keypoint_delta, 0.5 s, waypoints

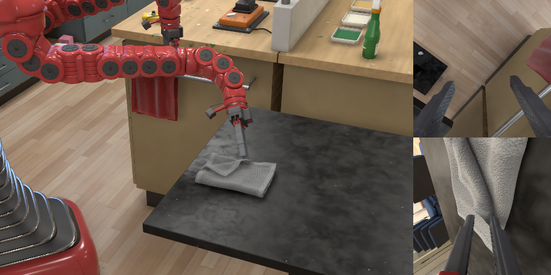R 107 909 1435, 13 60 -79, 30 74 61, 22. L -124 811 1864, 0 100 0, -38 0 92, 80. Camera 1702, 0 51 86, 100 0 0

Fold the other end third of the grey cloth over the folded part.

R495486506503507504504504507 L500500500500500500500500500
